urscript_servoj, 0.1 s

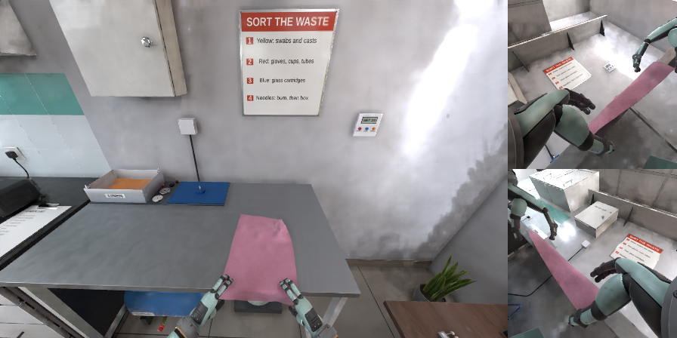R joints -16 15 -23 106 -48 16 46, 371 -96 -11, 69 43 -58, 49 30 82, 69, tips 13 -2 104, 18 80 106, 3 79 105. L joints -3 37 -44 108 -106 -23 140, 375 100 -3, 69 -43 -58, -49 30 -81, 60, tips 12 -3 105, 18 -76 106, 3 -76 105. Torso joints 333. Base. Head 1 27. Camera 105 2 599, 87 2 -49, 2 -100 0
servoj([-0.2878, 0.2659, -0.3952, 1.8461, -0.8328, 0.2880, 0.8037]) # right
rq_move(38) # right
set_thumb([0.013, -0.002, 0.104]) # right
set_index([0.018, 0.080, 0.106]) # right
set_middle([0.003, 0.079, 0.105]) # right
servoj([-0.0585, 0.6399, -0.7660, 1.8869, -1.8472, -0.3984, 2.4501]) # left
rq_move(64) # left
set_thumb([0.012, -0.003, 0.105]) # left
set_index([0.018, -0.076, 0.106]) # left
set_middle([0.003, -0.076, 0.105]) # left
set_torso([0.333])
set_base([0.000, 0.000, 0.0000])
set_head([0.0247, 0.4734])

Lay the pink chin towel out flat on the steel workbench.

servoj([-0.2593, 0.2668, -0.4004, 1.8318, -0.8272, 0.2681, 0.8173]) # right
rq_move(32) # right
set_thumb([0.013, -0.001, 0.105]) # right
servoj([-0.0417, 0.6304, -0.7603, 1.8731, -1.8371, -0.3859, 2.4412]) # left
rq_move(66) # left
set_thumb([0.012, -0.004, 0.105]) # left
set_index([0.018, -0.074, 0.106]) # left
set_middle([0.003, -0.073, 0.105]) # left
set_base([0.000, 0.000, -0.0001])
set_head([0.0266, 0.4745])
